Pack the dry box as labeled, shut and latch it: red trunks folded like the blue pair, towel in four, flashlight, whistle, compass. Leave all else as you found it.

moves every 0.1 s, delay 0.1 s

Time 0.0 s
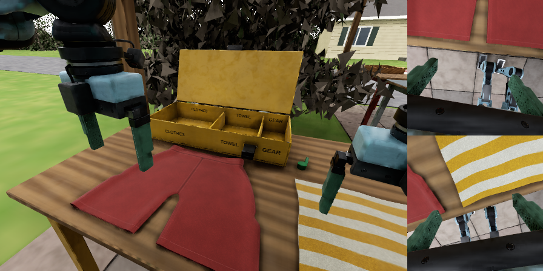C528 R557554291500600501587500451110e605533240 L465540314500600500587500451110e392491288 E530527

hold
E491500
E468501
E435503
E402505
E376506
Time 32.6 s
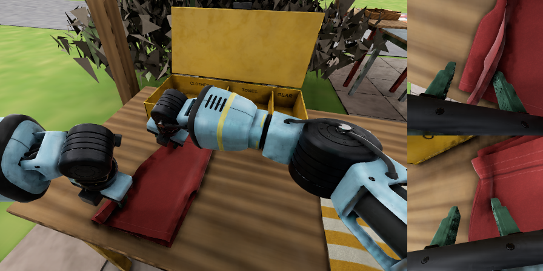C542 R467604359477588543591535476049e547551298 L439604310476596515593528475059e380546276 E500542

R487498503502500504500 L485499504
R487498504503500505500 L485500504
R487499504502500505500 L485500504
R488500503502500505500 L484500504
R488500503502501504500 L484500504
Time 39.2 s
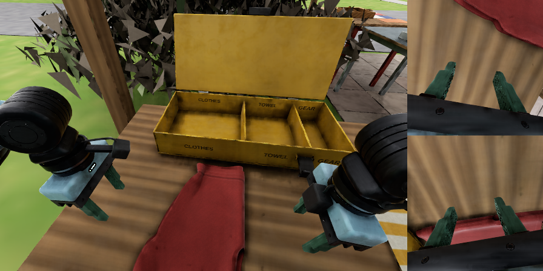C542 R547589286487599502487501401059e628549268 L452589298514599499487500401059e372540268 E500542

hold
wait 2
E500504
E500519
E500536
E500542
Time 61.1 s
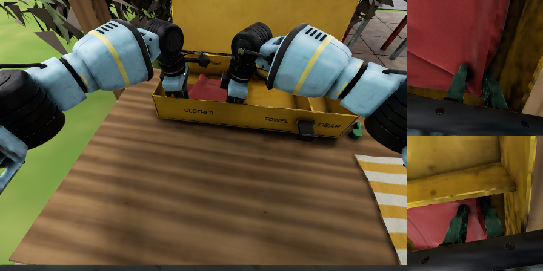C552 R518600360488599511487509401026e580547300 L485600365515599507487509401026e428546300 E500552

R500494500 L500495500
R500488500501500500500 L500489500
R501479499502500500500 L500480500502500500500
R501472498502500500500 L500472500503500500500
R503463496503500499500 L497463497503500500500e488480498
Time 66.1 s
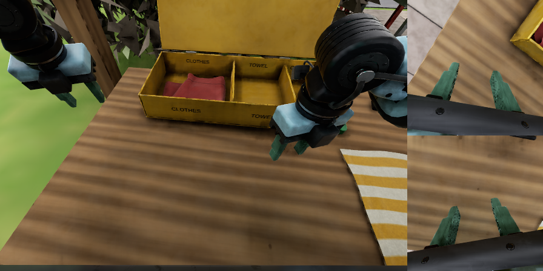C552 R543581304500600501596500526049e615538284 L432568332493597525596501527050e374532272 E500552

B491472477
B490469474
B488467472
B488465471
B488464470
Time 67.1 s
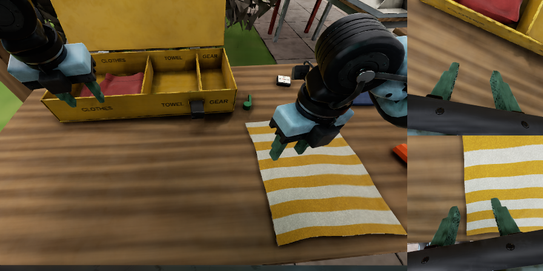C552 R543581304499600501596500526049e613538285 L432568331492597525596501527050e372532272 E500552

B488466471
B489468473
B490471475
B491473478
B492477481
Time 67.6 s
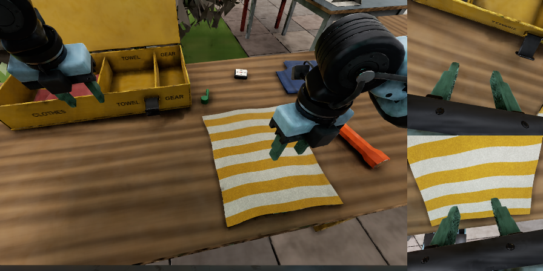C552 R543581304499600501596500526049e614538284 L432568331492597525596501527050e373532272 E500552

B494481484
B495484486
B497488490
B498493494
hold
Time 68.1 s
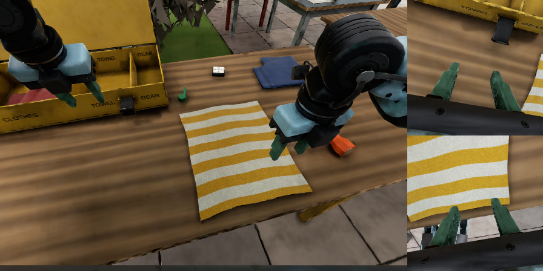C552 R543581304499600501596500526049e616538283 L432568331492597525596501527050e375532273 E500552

hold
hold
hold
hold
hold
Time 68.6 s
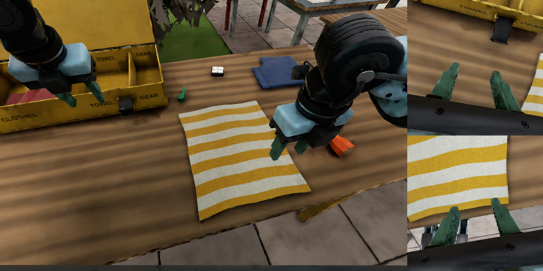C552 R543581304500600501596500526049e616538283 L432568332492597525596501527050e375532273 E500552

hold
R499501500 L504501502
R498501499 L510503504
R497502498 L517505507
R497503497 L523506509
R496504496 L530508512
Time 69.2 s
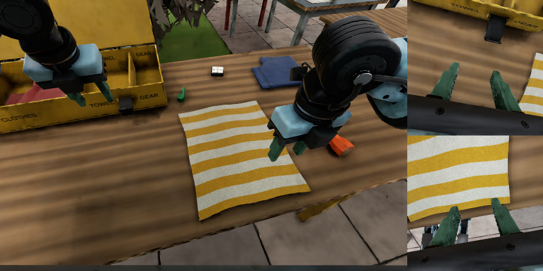C552 R542581303500600501597500526049e616538283 L437569334492597525596501527050e378532276 E500552

R494504495 L537511514
R493505494 L540511515
R494505494 L540511515e533500522
R494505495 L539511516e534500520
R494505495 L539510516e536502519
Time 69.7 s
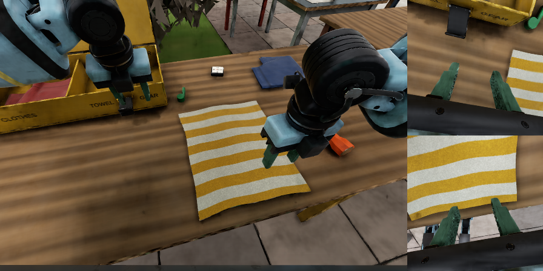C552 R539584301500600501597500526049e614539284 L457575342492597525596501527050e393534288 E500552

R493505495 L540511516e537503517
R493504495 L539510516
R494504495 L538510516
R494505494 L539512515
R494505495 L539511516
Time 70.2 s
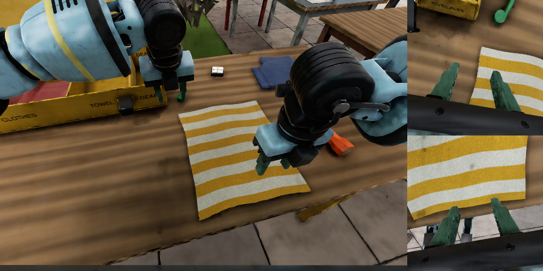C552 R536587298500600501597500526049e612540286 L478581351492597524596501527050e414535298 E500552

R494505495 L539510516
R494506495 L539511515
R494506495 L539512515e545502501
R493507495 L539513516
R493510495 L538514515
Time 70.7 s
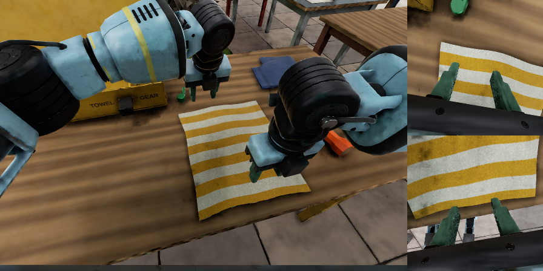C552 R532590295500600501596500526049e609542288 L500588359492597524596501527050e438538301 E500552

R495516496 L534521513
R496521496 L527526511
R497525498 L515527506
R498526499 L504526502
R500520500 L499521501
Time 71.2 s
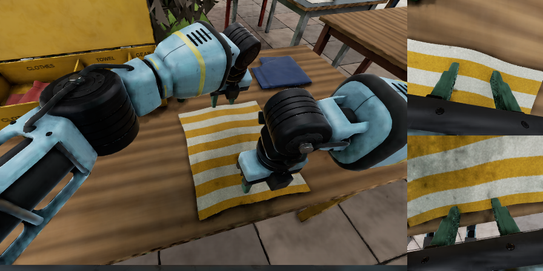C552 R530600293500600501596500526049e607548289 L513600365492597524596501527050e461544297 E500552

R500514500 L499515500
R500510501500500500500 L500510500
R500509500 L500508500
R500508500 L500507500
R501507500 L500507500
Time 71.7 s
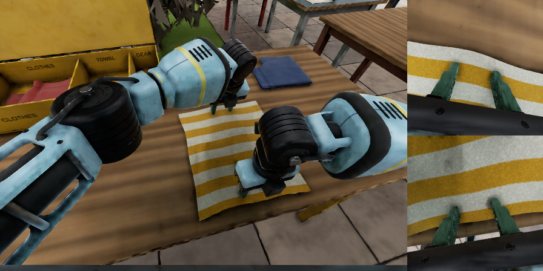C552 R530607293500600500596500526049e607552288 L513607365492597525596501527050e462548297 E500552

L500505500
hold
hold
R501504500499500500494 L499505500499499500493
hold
hold
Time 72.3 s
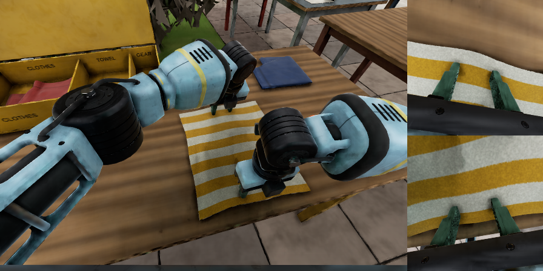C552 R530608294499600501596500526049e607553288 L513607365492596525596501527047e462549297 E500552

R500504500
R500504500500500500494 L500505501500500500495
hold
hold
hold
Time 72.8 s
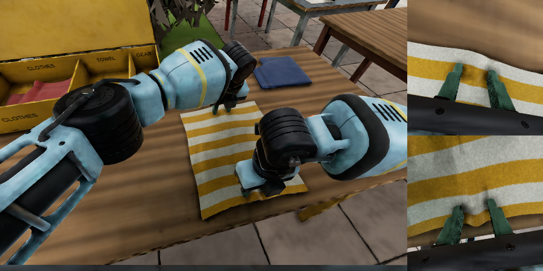C552 R530608294499600501596500526038e607553288 L513607365492596525596501527038e462549297 E500552

R500504500499500500494 L500505500499500500494
hold
hold
hold
R501504500500500500494 L499504500500500500494
hold
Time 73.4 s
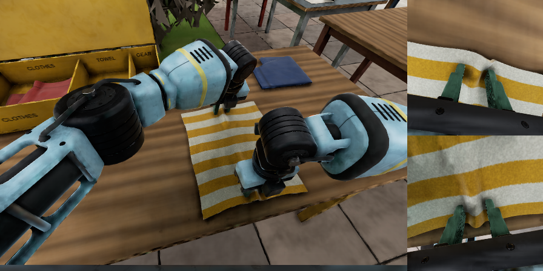C552 R530608294499600500596500526032e607553288 L513607365492597525596501527033e463549297 E500552

L499505501
hold
R500504500499500499495 L499504501499500500495
hold
hold
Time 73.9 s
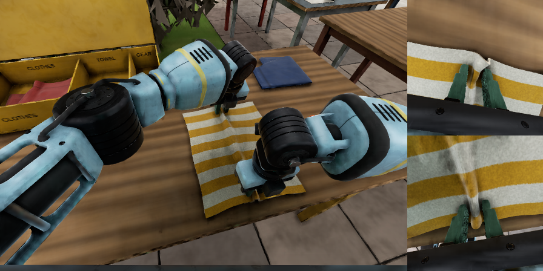C552 R530608294500600501596500526022e607553289 L513607365492597525596501527022e462549297 E500552

hold
R501504500500500500494 L500504500500500500493
hold
hold
R501504500499500500500
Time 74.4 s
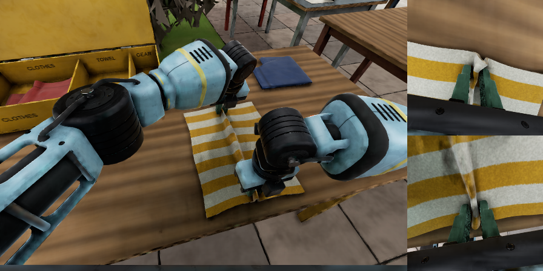C552 R530608294500600501596500526016e607553289 L513607365492597525596501527015e462549297 E500552

R501504500499500500494 L499504501499500500495
hold
hold
hold
R501504499500500500496 L500504500500500500496
hold
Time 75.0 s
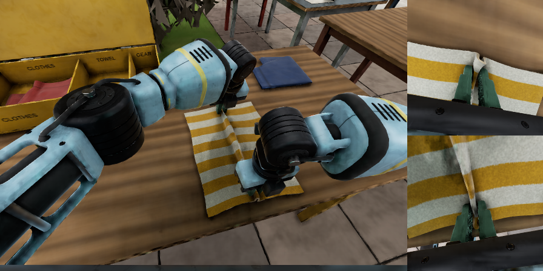C552 R530608294500600501596500526011e607553288 L513607365493597524596501527011e463549297 E500552

hold
hold
hold
R500504499499500500490
L500504501
hold
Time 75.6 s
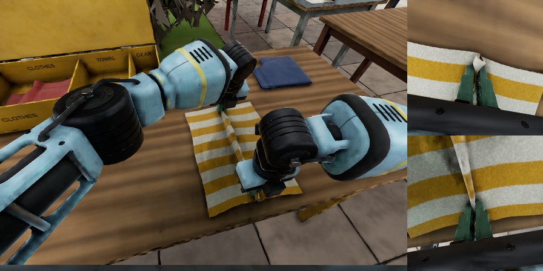C552 R530608294499600501596500526004e607553288 L513607365492597525596501527007e462549297 E500552

hold
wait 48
Re499509499
Re499516498
Re499517497 Le498498501
R500502499 L499502500
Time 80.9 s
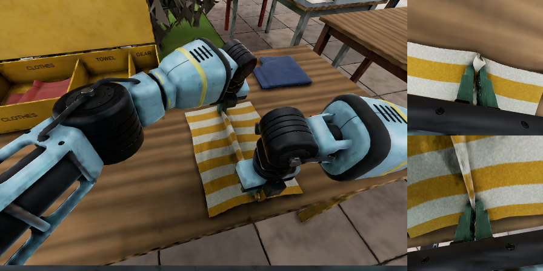C552 R530607293499600501596500526004e607555288 L513607365492597525596501527007e462549297 E500552

R500499499 L499499500
R500493499e500492501 L499493500
R500487499 L499487500
R500481499 L499481499
R500478499 L499478499501500500500
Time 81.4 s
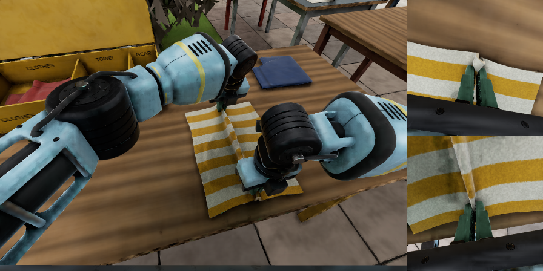C552 R530605293499600500596500526004e607555288 L513604365492597524596501527006e461546297 E500552

R499476499 L499476499
R499475499 L499475498
R500475499 L499475498
R500475499 L499476499
R499476499 L499476499
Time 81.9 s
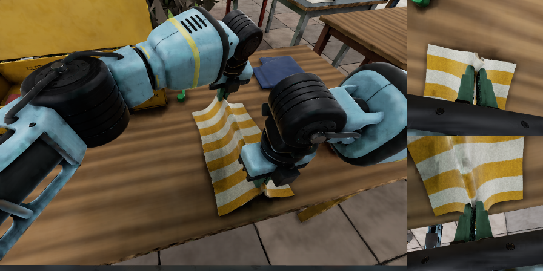C552 R530593293499600500596500526004e606548289 L512592364493596525596500527006e458540298 E500552

R499476499 L499475498
R497476498e497477503 L496476498
R495477497e495471503 L493477497
R489482495e491478505 L488481496
R484488494e484488508 L482488494
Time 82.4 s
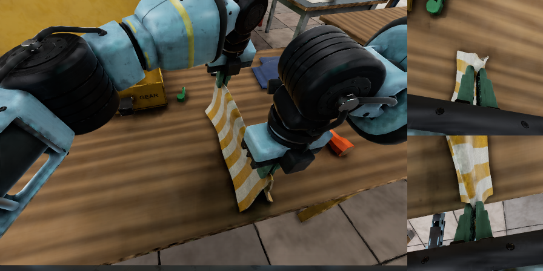C552 R528578292500600501596500526004e604537291 L510578363493596525596500527006e456533298 E500552

R481494493500500499500e479494511 L478495494500499499500
R480500493500500498500e476496511 L477501493499499498500e467501504
R480505494501500497500 L479505493500500496500
R482511495501500495500e470505511 L481511494501500494500
R482515496501500493500e468509512 L483516495501500494500
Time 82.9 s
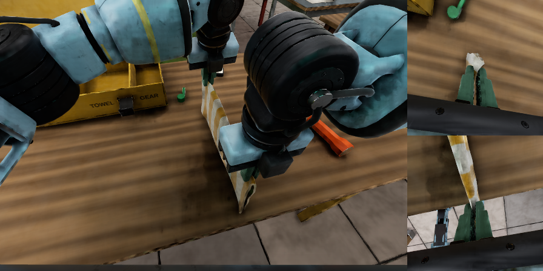C552 R519576288502600501596497527004e593534296 L500576359496597526596497527006e439533301 E500552

R482514496502500493500 L483514496501500493500
R483514495502500493500 L483515495501500493500
R483513495502500493500 L482513495502500492500
R482514495502500493500 L482514495501501492500e466511493
R482514495503500493500 L482514496501500493500
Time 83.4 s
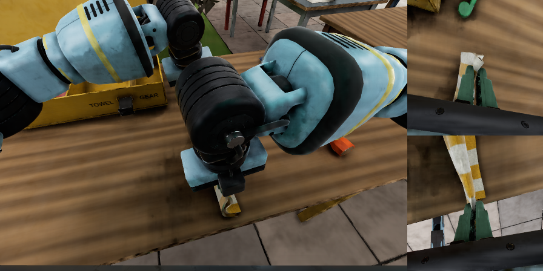C552 R509583285515599504595484526004e576536301 L490583356508595529595484527006e421540299 E500552

R483515495502500492500 L483515496501500493500
R483515495502500492500 L483515495501500492500
R483514495502500493500 L483514495501500492500
R484514495502500493500 L483515496502500492500
R485515495502500492500 L484515496502501492500
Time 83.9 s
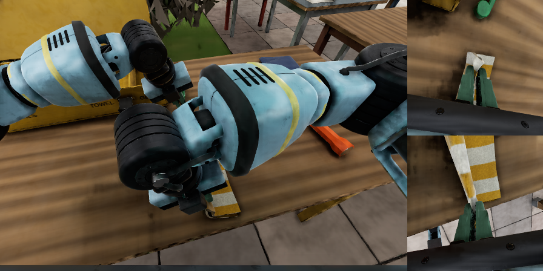C552 R500592283529595508592470525004e557538302 L481591354522593531592470526006e405548294 E500552

R484515496502500492500 L484515495501501493500
R483515496502500493500 L484516495501500493500
R484515496503500493500 L484516496501500492500
R487514496502500493500 L486514497501500493500
R489511497501500495500 L489511497501500494500
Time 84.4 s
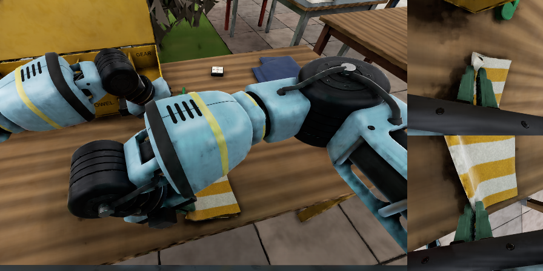C552 R491600280542590512587456524004e540541299 L472600351535588533587457525006e392556286 E500552

R492508498501500496500 L493508498501500496500
R495505498e490509496 L496505499501500497500
R498503499e496509498 L498502500
R499501500e498504499 L499501500
R500500500501500499500
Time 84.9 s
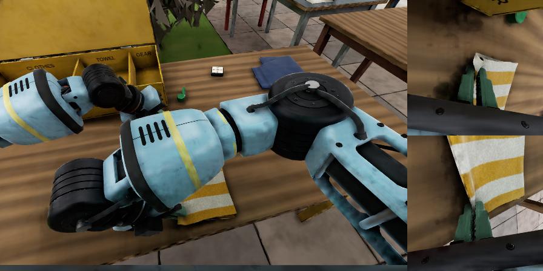C552 R487604279547587513584451523004e534545297 L468603350541585535583450524006e387559281 E500552

hold
hold
R500499500500500500514
R500499500500500500505 L499500500500500500503
R499499500500500500508 L498499499500500500511
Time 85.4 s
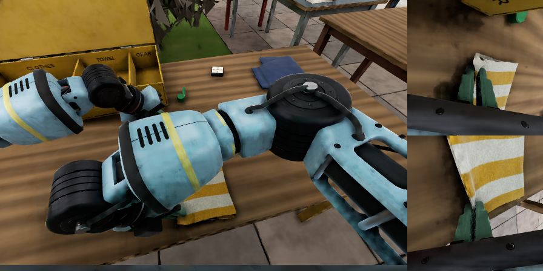C552 R487604279548587514584450523009e533545296 L468603350541585535583450524006e387559281 E500552

R498499500e498504499 L498499499
R498499499500500500515e499508499 L498499500500500500509
R498499499e499510499 L498499500
R497498499e499507499 L497498499e497495500
R496496499499500501500e499499500 L496495498500500502500
